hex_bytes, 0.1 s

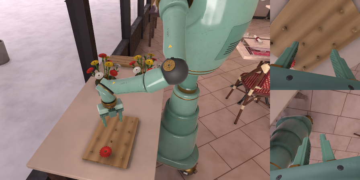R 409 547 1248, 0 100 0, 69 0 73, 22. L -110 632 524, 4 100 -1, 93 -3 37, 69. Base. Camera 1551, 0 63 77, 100 0 0

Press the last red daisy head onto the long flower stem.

800800800800800800CD770875A85680B81682A5FD800800800
